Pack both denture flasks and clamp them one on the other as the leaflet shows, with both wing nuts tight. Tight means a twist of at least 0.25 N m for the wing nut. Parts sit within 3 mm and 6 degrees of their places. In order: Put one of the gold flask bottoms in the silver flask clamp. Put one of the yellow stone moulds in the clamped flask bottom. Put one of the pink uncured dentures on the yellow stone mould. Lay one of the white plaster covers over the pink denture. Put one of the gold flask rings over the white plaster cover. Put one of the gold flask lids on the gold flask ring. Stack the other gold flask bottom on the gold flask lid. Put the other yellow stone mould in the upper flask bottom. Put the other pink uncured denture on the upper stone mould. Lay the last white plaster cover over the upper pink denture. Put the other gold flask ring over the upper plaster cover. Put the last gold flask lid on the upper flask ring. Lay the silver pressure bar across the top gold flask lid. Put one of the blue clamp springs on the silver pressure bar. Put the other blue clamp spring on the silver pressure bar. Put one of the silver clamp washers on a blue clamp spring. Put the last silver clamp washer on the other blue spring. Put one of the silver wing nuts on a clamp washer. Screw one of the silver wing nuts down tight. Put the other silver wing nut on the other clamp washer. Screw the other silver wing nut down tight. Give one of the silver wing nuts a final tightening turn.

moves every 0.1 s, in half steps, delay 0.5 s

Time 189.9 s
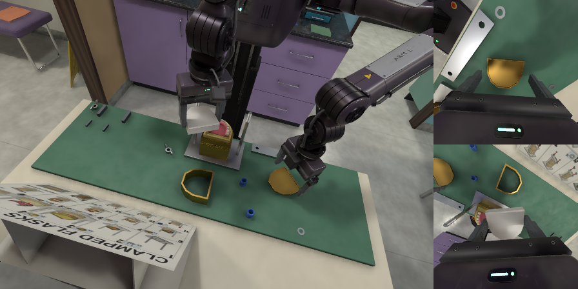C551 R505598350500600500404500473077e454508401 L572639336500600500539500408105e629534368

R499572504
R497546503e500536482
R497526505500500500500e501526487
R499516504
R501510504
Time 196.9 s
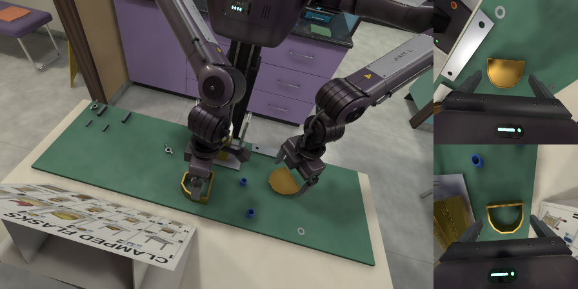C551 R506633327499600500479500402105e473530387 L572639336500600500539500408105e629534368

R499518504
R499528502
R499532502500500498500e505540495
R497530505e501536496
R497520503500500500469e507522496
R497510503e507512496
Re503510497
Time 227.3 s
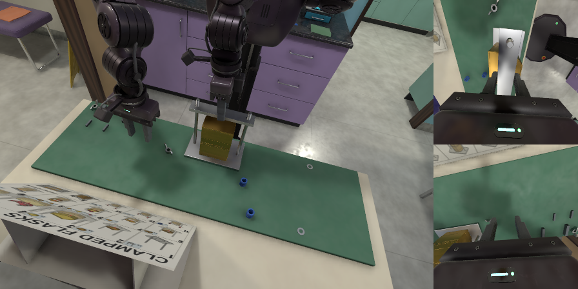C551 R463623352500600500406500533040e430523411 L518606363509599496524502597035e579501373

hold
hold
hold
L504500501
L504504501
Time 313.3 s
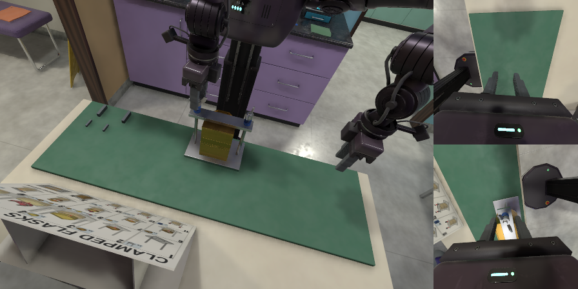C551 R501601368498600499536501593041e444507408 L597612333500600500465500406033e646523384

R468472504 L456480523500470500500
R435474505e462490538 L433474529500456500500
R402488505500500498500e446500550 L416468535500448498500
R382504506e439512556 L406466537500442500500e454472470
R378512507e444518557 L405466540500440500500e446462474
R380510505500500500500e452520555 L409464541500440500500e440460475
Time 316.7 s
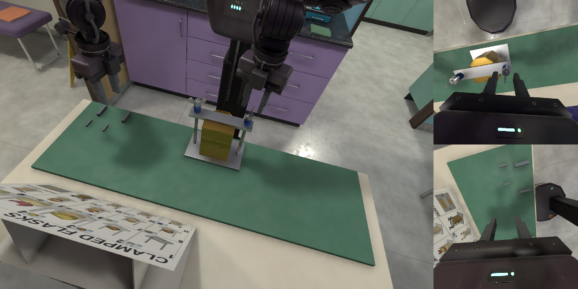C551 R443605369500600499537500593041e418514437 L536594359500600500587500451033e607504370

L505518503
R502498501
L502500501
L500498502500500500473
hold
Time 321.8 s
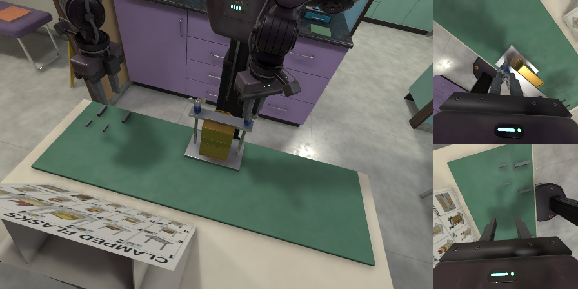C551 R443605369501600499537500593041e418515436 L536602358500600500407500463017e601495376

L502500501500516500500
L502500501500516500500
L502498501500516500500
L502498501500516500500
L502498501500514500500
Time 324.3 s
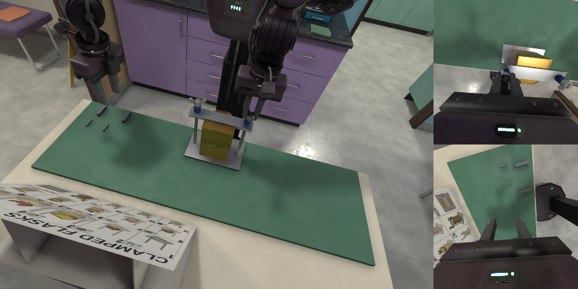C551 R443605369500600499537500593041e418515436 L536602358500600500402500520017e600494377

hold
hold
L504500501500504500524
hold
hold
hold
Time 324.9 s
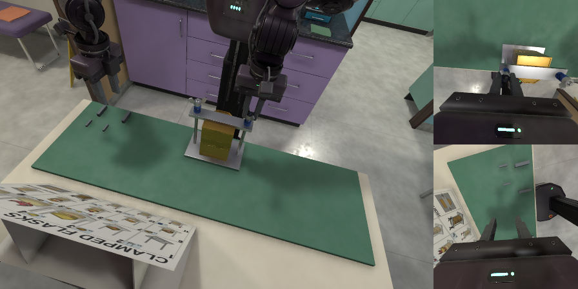C551 R443605369501600499537500593041e418515437 L536602358500600500403500525017e600494377

L502498501
hold
L501492504
L503480503
L516464496
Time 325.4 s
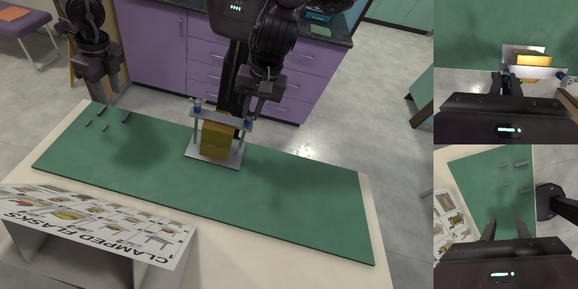C551 R443605369501600499537500593041e418515437 L536602358500600500403500526023e600494377

L537452485e539492515
L565464472e561510506
L593492459e582540490
L609514451e586554489
L612520446e582556497
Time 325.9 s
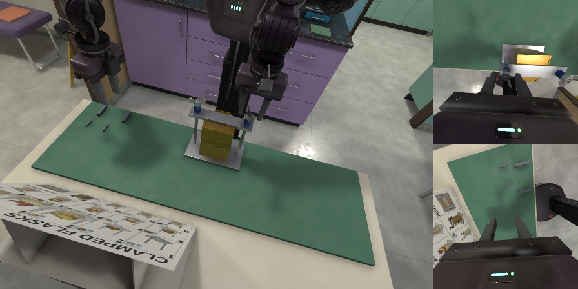C551 R443605369501600499537500593041e418515437 L536600358500600500404500527041e601493378

L612520446e572546507
L611518450
L604518454
L591522461
L565526472e525530502
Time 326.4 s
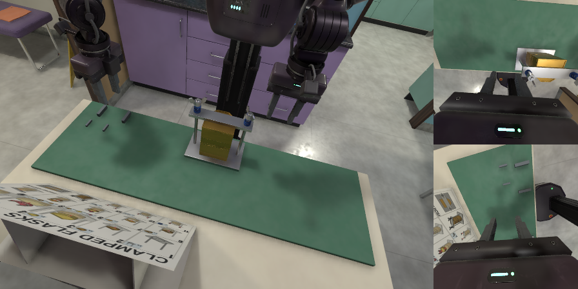C551 R443605369501600499537500593041e418515436 L555594349500600500404499527041e620499379

L532530486e513530493
L512524497
hold
hold
hold
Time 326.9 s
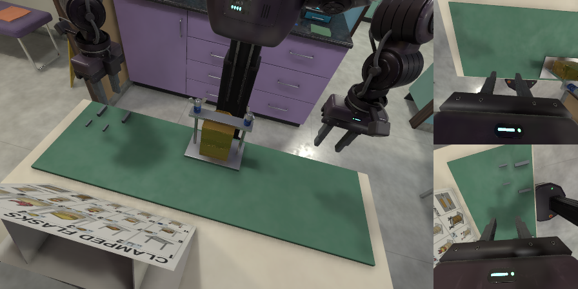C551 R443605369500600499537500593041e418515437 L584600335500600501404499527041e637509383

hold
hold
hold
L498500500
hold
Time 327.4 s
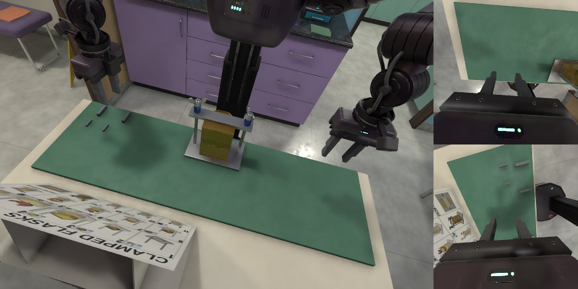C551 R443605369500600499537500593041e418515437 L588605333500600500404500527041e640513383

L499498502
hold
hold
hold
hold
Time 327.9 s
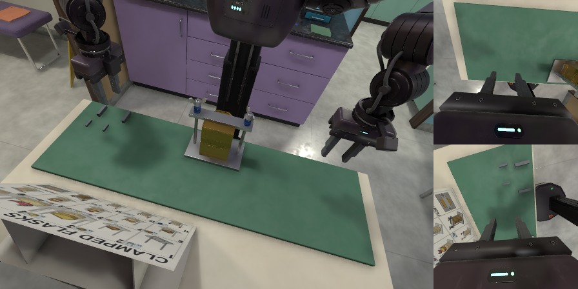C551 R443605369500600499537500593041e418515437 L588605333500600500404500527041e639513383

hold
hold
hold
hold
hold
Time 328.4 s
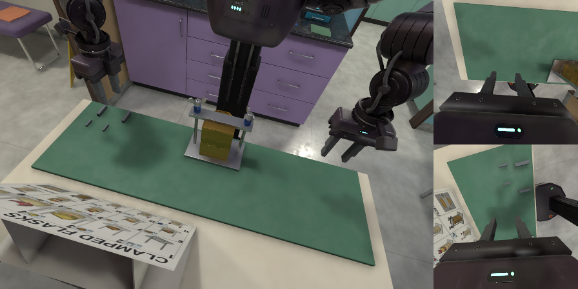C551 R443605369500600499537500593041e418515437 L588605333500600500404500527041e639513382

hold
hold
hold
hold
hold
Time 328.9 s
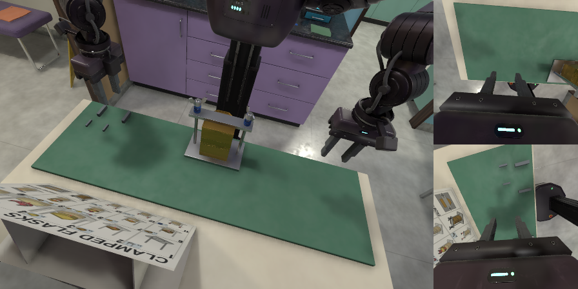C551 R443605369500600499537500593041e418515437 L588605333500600500404500527041e639513382

done
